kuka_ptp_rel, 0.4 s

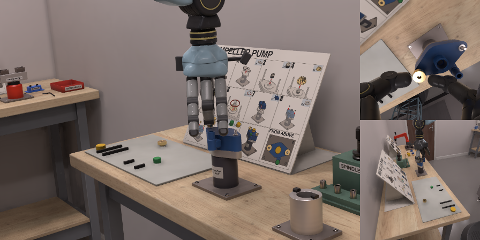R joints 73 75 68 91 106 -68 -58, 669 -410 998, 0 0 -100, -36 -93 0, 28, tips 0 -27 158, 30 122 159, 0 24 159, -30 124 157. Torso joints 679. Base. Camera 226 -1652 1334, 28 93 -24, 95 -31 -8

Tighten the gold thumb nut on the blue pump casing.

PTP_REL {A1 0.00, A2 0.00, A3 0.00, A4 0.00, A5 0.01, A6 0.00, A7 -0.14}
GRIP(18.6)
SET_thumb({thumb_x 0.0, thumb_y 4.9, thumb_z 0.0})
SET_middle({middle_x 0.0, middle_y -4.1, middle_z 0.1})
